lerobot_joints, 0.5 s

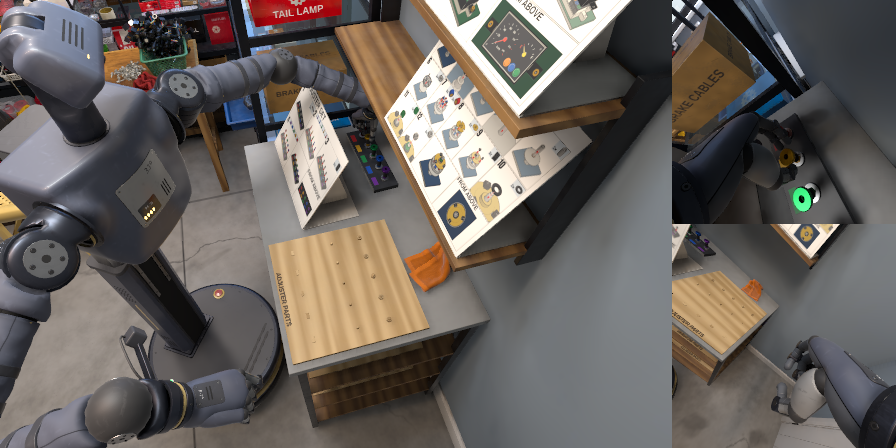R joints 37 77 -19 122 92 -74 -2, 442 -301 351, 0 0 -100, 76 65 0, 11, tips 17 28 107, 17 66 108, 6 43 74, -10 40 66, -21 39 60. L joints 55 68 -79 51 66 -76 119, 416 700 70, 9 -11 -99, 60 -79 14, 30, tips 15 -24 124, 24 -70 126, 6 -68 125, -10 -40 66, -21 -39 59. Torso joints 790. Base. Camera 661 -401 1082, -19 55 -81, 95 31 -1
{"right_j1.pos": 36.6, "right_j2.pos": 77.2, "right_j3.pos": -19.3, "right_j4.pos": 122.3, "right_j5.pos": 92.1, "right_j6.pos": -73.6, "right_j7.pos": -1.7, "right_grip.pos": 12, "right_thumb_x.pos": 17.0, "right_thumb_y.pos": 28.3, "right_thumb_z.pos": 106.6, "right_index_x.pos": 17.3, "right_index_y.pos": 65.9, "right_index_z.pos": 108.3, "right_middle_x.pos": 6.4, "right_middle_y.pos": 43.3, "right_middle_z.pos": 73.9, "right_ring_x.pos": -9.6, "right_ring_y.pos": 40.1, "right_ring_z.pos": 65.7, "right_little_x.pos": -20.9, "right_little_y.pos": 39.0, "right_little_z.pos": 59.6, "left_j1.pos": 54.7, "left_j2.pos": 67.6, "left_j3.pos": -79.3, "left_j4.pos": 51.3, "left_j5.pos": 65.8, "left_j6.pos": -76.4, "left_j7.pos": 118.6, "left_grip.pos": 31, "left_thumb_x.pos": 14.9, "left_thumb_y.pos": -23.9, "left_thumb_z.pos": 124.1, "left_index_x.pos": 23.9, "left_index_y.pos": -69.7, "left_index_z.pos": 125.6, "left_middle_x.pos": 5.8, "left_middle_y.pos": -68.5, "left_middle_z.pos": 124.9, "left_ring_x.pos": -9.8, "left_ring_y.pos": -40.2, "left_ring_z.pos": 65.7, "left_little_x.pos": -21.5, "left_little_y.pos": -38.9, "left_little_z.pos": 59.5, "t1.pos": 789.8, "forward.pos": 0.0, "left.pos": 0.0, "turn_left.pos": 0.0}

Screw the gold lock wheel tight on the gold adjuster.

{"right_j1.pos": 36.7, "right_j2.pos": 77.0, "right_j3.pos": -19.4, "right_j4.pos": 122.3, "right_j5.pos": 92.1, "right_j6.pos": -73.7, "right_j7.pos": -1.6, "right_grip.pos": 12, "right_thumb_x.pos": 17.0, "right_thumb_y.pos": 28.4, "right_thumb_z.pos": 106.6, "right_index_x.pos": 17.1, "right_index_y.pos": 65.8, "right_index_z.pos": 108.2, "right_middle_x.pos": 6.4, "right_middle_y.pos": 43.4, "right_middle_z.pos": 73.1, "right_ring_x.pos": -9.6, "right_ring_y.pos": 40.0, "right_ring_z.pos": 65.7, "right_little_x.pos": -21.3, "right_little_y.pos": 39.1, "right_little_z.pos": 58.9, "left_j1.pos": 54.6, "left_j2.pos": 67.4, "left_j3.pos": -79.2, "left_j4.pos": 50.8, "left_j5.pos": 66.1, "left_j6.pos": -76.6, "left_j7.pos": 118.5, "left_grip.pos": 32, "left_thumb_x.pos": 14.7, "left_thumb_y.pos": -23.7, "left_thumb_z.pos": 124.1, "left_index_x.pos": 23.9, "left_index_y.pos": -69.7, "left_index_z.pos": 125.6, "left_middle_x.pos": 6.9, "left_middle_y.pos": -69.6, "left_middle_z.pos": 124.9, "left_ring_x.pos": -9.8, "left_ring_y.pos": -40.2, "left_ring_z.pos": 65.7, "left_little_x.pos": -21.3, "left_little_y.pos": -38.8, "left_little_z.pos": 59.5, "t1.pos": 789.6, "forward.pos": 0.0, "left.pos": 0.1, "turn_left.pos": 0.0}
